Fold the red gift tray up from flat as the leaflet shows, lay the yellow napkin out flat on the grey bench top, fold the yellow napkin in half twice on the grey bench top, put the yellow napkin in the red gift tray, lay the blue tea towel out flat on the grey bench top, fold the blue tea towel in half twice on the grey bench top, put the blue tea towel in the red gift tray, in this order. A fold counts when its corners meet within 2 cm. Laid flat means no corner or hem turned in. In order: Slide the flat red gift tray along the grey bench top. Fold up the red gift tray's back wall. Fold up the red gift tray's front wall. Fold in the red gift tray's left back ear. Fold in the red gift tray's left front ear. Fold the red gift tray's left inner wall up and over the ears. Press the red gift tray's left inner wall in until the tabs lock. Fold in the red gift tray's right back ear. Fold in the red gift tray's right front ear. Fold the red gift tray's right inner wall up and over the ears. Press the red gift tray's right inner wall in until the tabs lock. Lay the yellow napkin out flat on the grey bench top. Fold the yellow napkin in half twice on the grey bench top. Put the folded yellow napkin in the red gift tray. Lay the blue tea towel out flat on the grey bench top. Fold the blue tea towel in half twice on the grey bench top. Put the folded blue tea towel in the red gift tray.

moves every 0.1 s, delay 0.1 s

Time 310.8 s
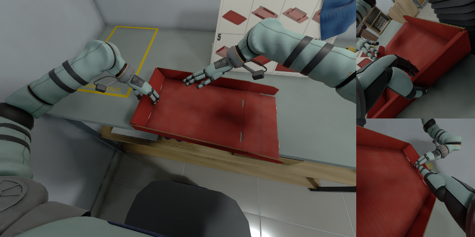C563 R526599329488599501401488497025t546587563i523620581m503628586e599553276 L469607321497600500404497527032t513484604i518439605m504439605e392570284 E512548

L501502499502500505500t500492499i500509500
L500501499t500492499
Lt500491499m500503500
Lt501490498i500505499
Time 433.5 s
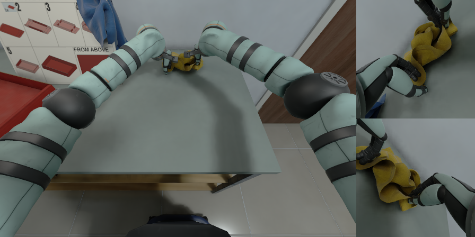C556 R524591383500599516494484599000t512536605i519541605m503538605e569549291 L493596379501600504476505403019t513480605i518448605m504450605e444558291 E500536

Lt500495500i500505500m500505500
Lt500495500i500506500m500505500
Lt500494500i500506500m500505500
Lt500493500i500506500m500505500
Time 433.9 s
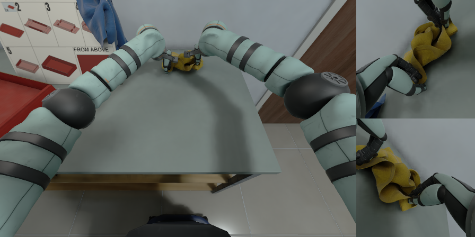C556 R524591383500599516494484599000t512537605i519541605m503538605e569549291 L493596379501600505476505403009t513476605i518454606m504455606e444558291 E500536

Lt500493500i500506499m500506500
Lt500492499i500506498
Lt500491499
L500502498t500491499
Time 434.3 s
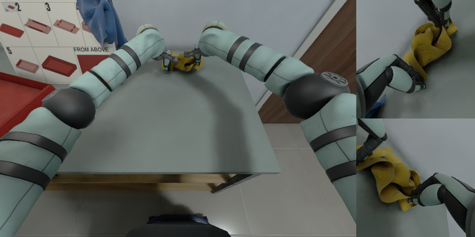C556 R524591383500599516494484599000t512537605i519541605m503538605e569549291 L493596379501600505476505403000t513472606i518460605m504460606e444558291 E500536

Lt500492498m500503498
L500501498t500488496i499505498m500505497
Lt500486495i499506498m500506497
Li499506498
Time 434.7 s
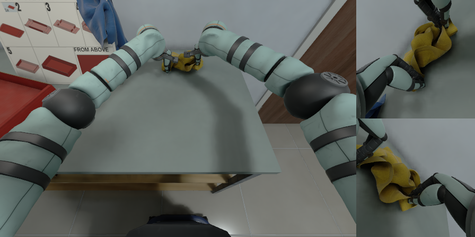C556 R524591383500599516494484599000t512537605i519541605m503538605e569549291 L493596379501600505476505403000t514469605i518461604m504460606e444558291 E500536

hold
L499500498
hold
hold
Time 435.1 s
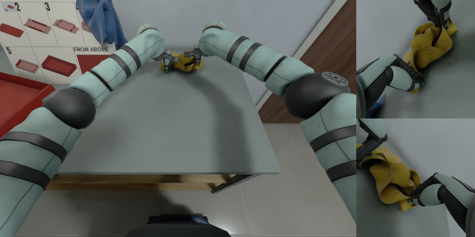C556 R524591383500599516494484599000t513537605i519541605m503538605e569549291 L493596379501600505476505403000t514467605i517462604m503462605e444558291 E500536

hold
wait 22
R500498498 L499498497t501483494i499509496m501506497
R501493496 L499493496t502475488i498515492m501508495
R501487494 L498488495t502474487i498516491m501509494
